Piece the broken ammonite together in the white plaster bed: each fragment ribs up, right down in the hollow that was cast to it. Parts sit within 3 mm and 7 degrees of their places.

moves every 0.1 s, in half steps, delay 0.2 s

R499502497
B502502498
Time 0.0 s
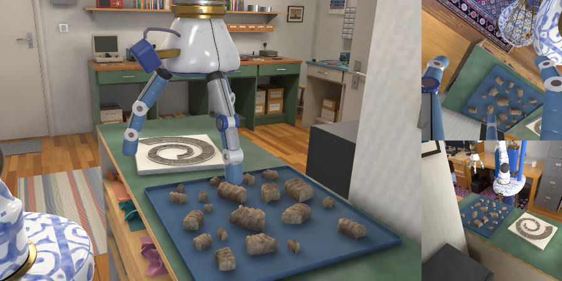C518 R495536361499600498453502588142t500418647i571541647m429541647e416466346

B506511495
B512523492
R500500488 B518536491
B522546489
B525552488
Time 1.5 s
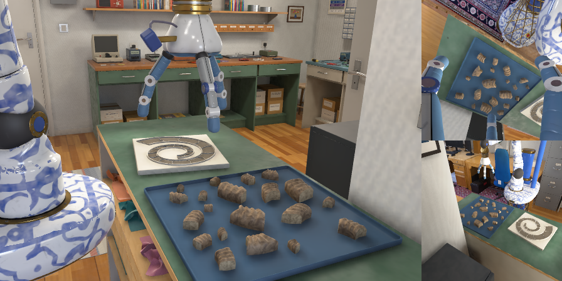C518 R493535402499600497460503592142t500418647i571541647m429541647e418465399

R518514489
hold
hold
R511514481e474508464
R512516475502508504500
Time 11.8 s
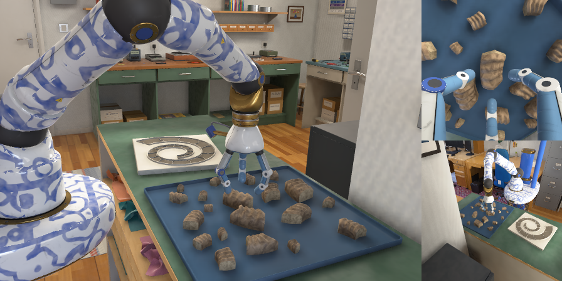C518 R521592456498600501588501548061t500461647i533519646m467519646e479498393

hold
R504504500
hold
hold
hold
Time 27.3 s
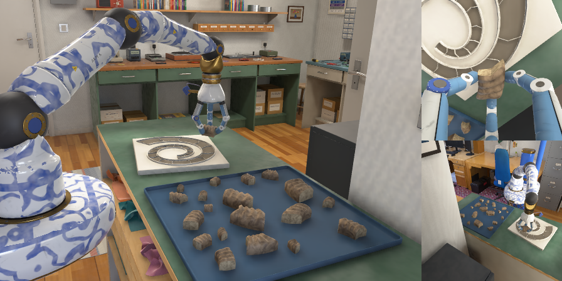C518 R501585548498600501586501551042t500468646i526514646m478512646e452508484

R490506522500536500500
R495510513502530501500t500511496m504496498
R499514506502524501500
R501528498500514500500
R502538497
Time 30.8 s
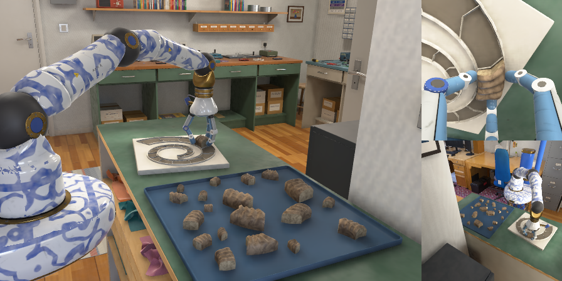C518 R496598556499600503599501515048t500465646i529516646m476514646e449518490

R493502508499486502500
R493502508499488502500t500502500
R494502506500492500500
Rm504498499
R501502498500502500500
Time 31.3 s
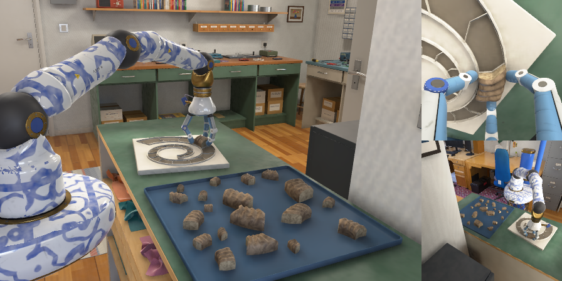C518 R495598558498600502597501524051t500466646i529517646m471516647e449519491

R505500496500506500500m507497498
R505492496i499498500m508496498
R503482495502502501500m508496498
R503474495502502501500m508497498
R504474498i500500499m506498498
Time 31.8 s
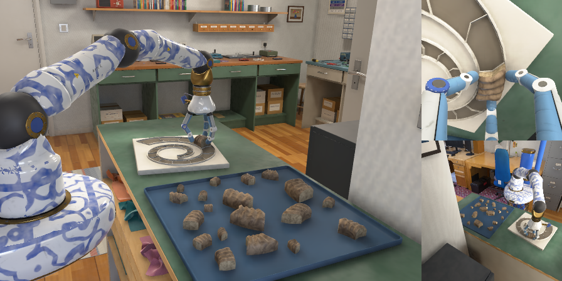C518 R495596558499600502597501522047t500467646i529516646m474514646e449517491

R504484498i500501500
hold
Rm494503501
Rt500499500m492504502
R504500498t500498500i501501500m491505502
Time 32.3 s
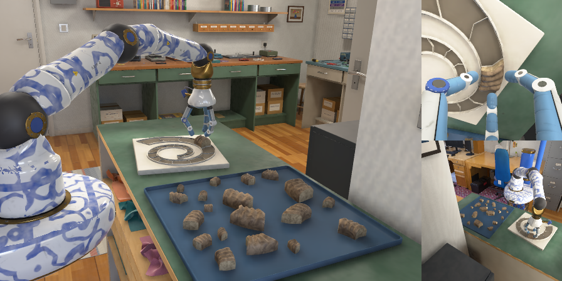C518 R495592558499600503598501522044t500467646i529516646m480512644e449516490

R504484493t500494500i505503500m491505501
R505470484
R509478464
R516496445
R522504427499498502500
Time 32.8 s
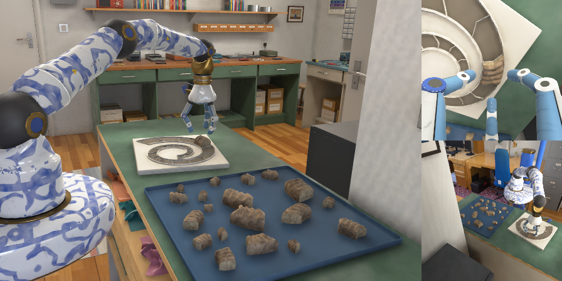C518 R496587554499600503598501522060t500462646i533519646m467519646e448510488

R524504412497496501500
R523502400498496499500
R524500396500496500500
R528500396499496502500e478454471
R531504400
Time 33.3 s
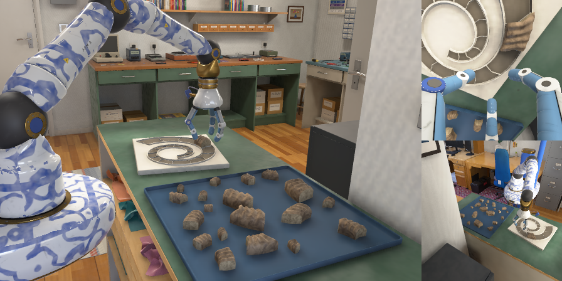C518 R501587530499600503597500525061t500461646i534519646m467519646e446494477

R531504400497498501500
R530504397497496501500
R530504397
R532506398499496502500
R527504398499496502500
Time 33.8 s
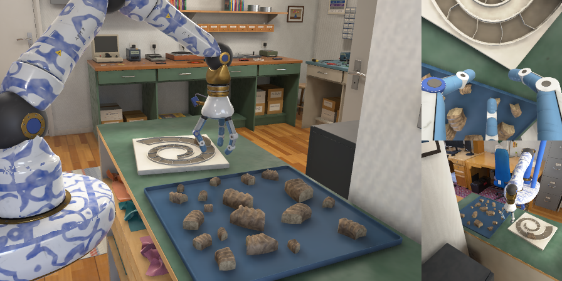C518 R508587503499600502596501528061t500461646i534519646m467519646e448485466

R524502398
R528500396498496499500
R532502394
R530506402499498502500
R526510416499498502500
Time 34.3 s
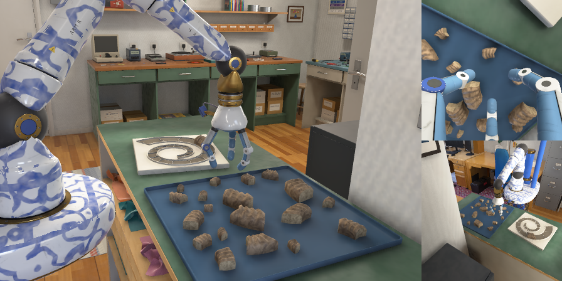C518 R514587477499600502595500531061t500461646i534519646m467519646e452480456

R520516433497498501500e488490493
R518524450497498501500e487494502
R514526469e488494505
R511526481500500500500e484494507
R507518492
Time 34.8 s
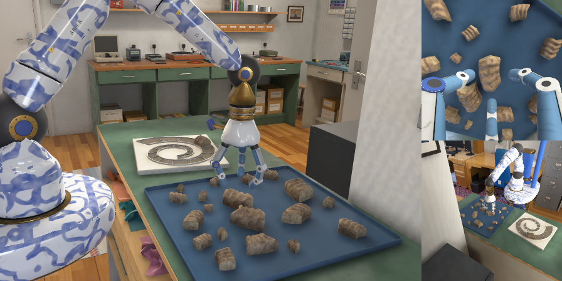C518 R519590458498600502595501533061t500461646i534519646m467519646e457480449

hold
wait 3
R507504500
R509504501
hold
hold
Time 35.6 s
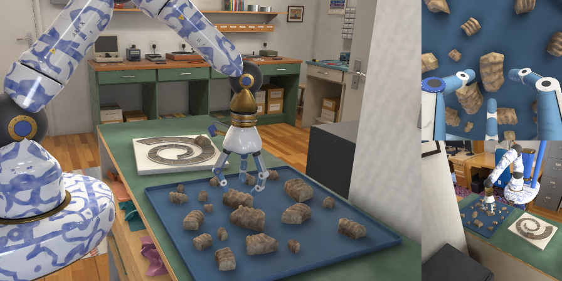C518 R520593456498600502594501533061t500461646i534519646m467519646e460482449

hold
R507508495500498500500
R509514492
R508524493
R506532497
R504534498
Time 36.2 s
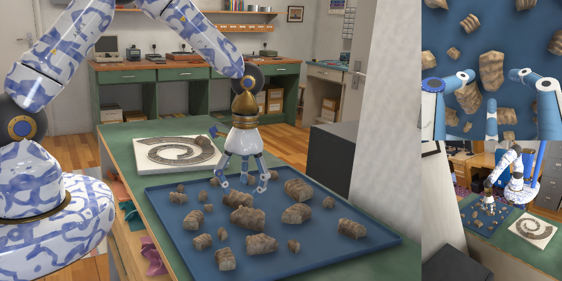C518 R520594456498600502594501534061t500461646i534519646m467519646e460483449

R504530498
R504524498
R504516500
hold
hold
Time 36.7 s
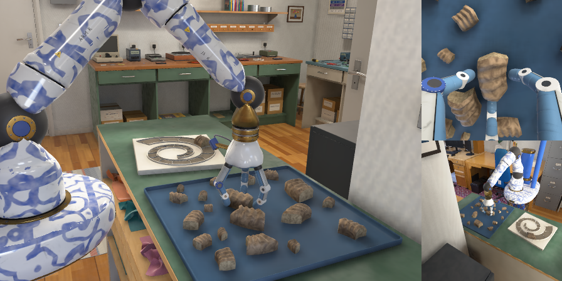C518 R521601455498600502594501534061t500461646i534519646m467519646e464486450

R504504498t500502500i498499500m502499500
Rt500505500i496498500m504498500
hold
Rt500505500i496498500m504497500
Rt500504500i496498500m504497500
Rt500504500i499500500m504498500
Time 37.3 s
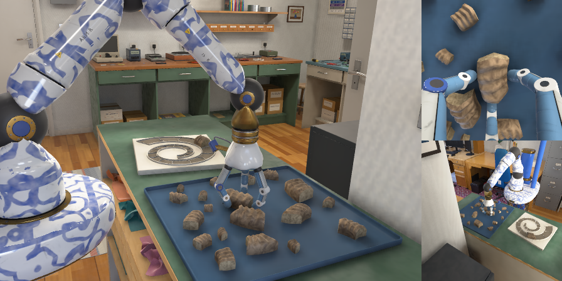C518 R521602455498600502594501534054t500466646i531518646m470518646e464486450

Rt500499500m504498500
Rt500502499i497498499m503499499
Rt500506498i491494497m507496497
Rt500510497i487492496m511493496
Rt500510497i487492495m512493495
Ri488493496
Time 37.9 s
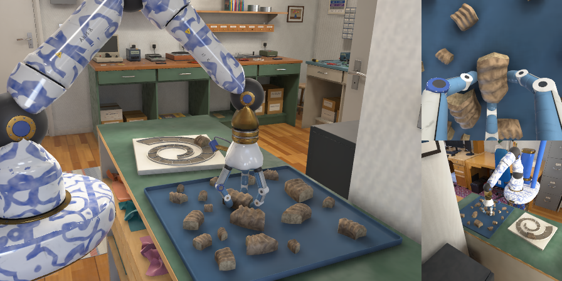C518 R521602455498600502594501534047t500468646i529517646m474515646e464486450

Rm511495496
R504502500
R504500500i488492496
R504496500
R503490499
R503480499
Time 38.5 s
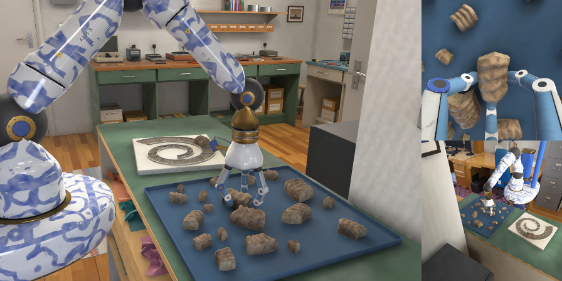C518 R521601455498600502594501534045t500469646i528517646m475514646e464486450

R503466499500496500500
R503452502499490502500
R500450512499478502500m510497497
R497458521499466502500
R494472531500462500500
